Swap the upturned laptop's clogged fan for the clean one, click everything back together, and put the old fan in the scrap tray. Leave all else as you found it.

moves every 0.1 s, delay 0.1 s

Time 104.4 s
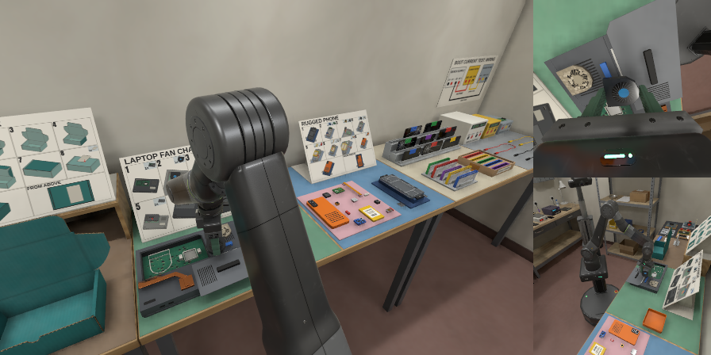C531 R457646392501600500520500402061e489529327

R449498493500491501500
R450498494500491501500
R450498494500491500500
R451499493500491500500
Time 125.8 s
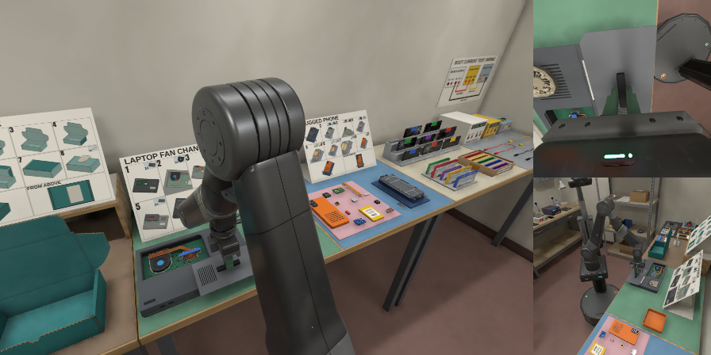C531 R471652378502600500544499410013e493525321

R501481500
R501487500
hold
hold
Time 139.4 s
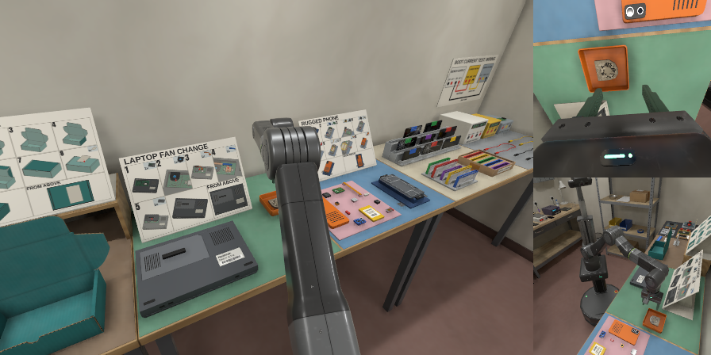C531 R512634454500600500545500411072e510553364

hold
hold
hold
hold
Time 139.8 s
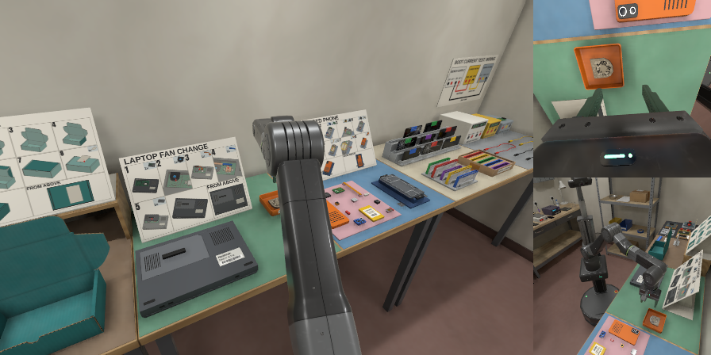C531 R512632451500600500545500411072e511550361

hold
hold
hold
hold
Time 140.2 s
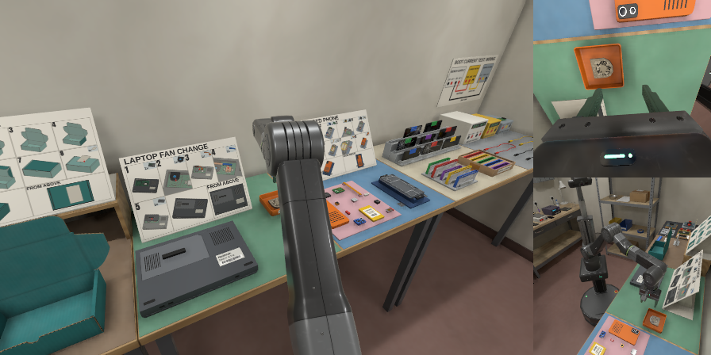C531 R512632451500600500545500411072e511550361

hold
hold
hold
hold
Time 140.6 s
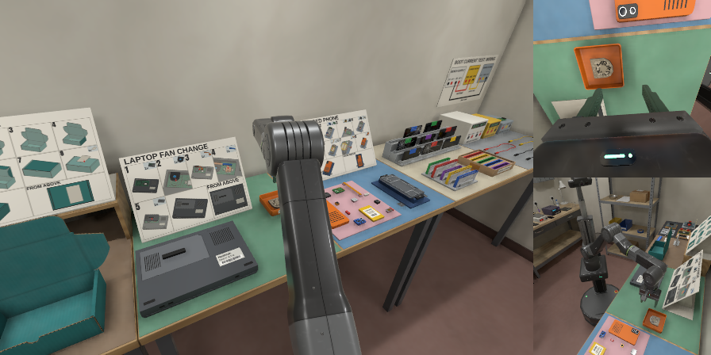C531 R512632451500600500545500411072e511550361

done
